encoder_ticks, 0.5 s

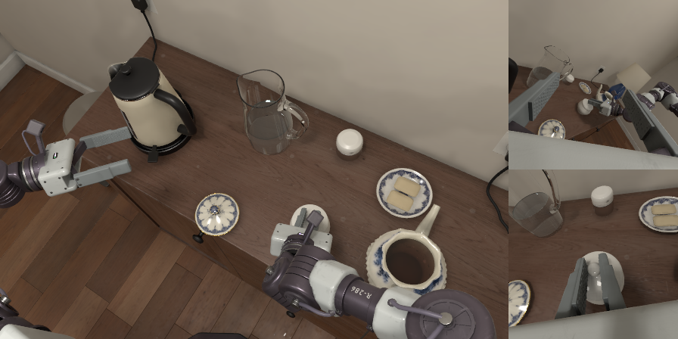R joints 95 27 -121 124 -37 -63 -32, 559 -62 88, 77 24 -59, 29 -96 0, 18. L joints -7 49 46 144 -57 8 -65, 429 250 317, 74 -67 -7, -58 -69 44, 104. Torso joints 680. Camera 275 -231 997, 31 33 -89, 52 -84 -13
3131,2358,667,3462,1629,1333,1687,18,1968,2607,2573,3687,1404,2133,1305,104,680

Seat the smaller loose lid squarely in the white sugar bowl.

3130,2358,666,3463,1630,1333,1686,31,1968,2607,2573,3687,1404,2133,1305,104,680
